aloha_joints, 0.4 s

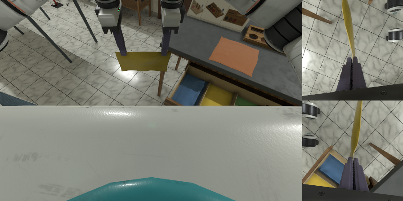R joints 89 16 -77 78 86 -102 -29, 511 -57 943, 0 0 -100, 100 1 0, 2. L joints 90 26 -78 84 89 -101 -32, 510 124 943, 0 -1 -100, -100 -1 0, 2. Torso joints 317. Base. Head 0 66. Camera 128 1 1262, 41 0 -91, 0 -100 0
[1.564, 0.461, -1.370, 1.466, 1.551, -1.766, -0.557, 0.02, 1.546, 0.273, -1.338, 1.355, 1.498, -1.787, -0.509, 0.02, 0.317, 0.000, 0.000, 0.000, 0.001, 1.150]

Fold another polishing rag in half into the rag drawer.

[1.564, 0.453, -1.373, 1.453, 1.550, -1.768, -0.561, 0.01, 1.543, 0.275, -1.337, 1.351, 1.497, -1.783, -0.516, 0.01, 0.317, -0.067, -0.005, 0.134, 0.001, 1.150]
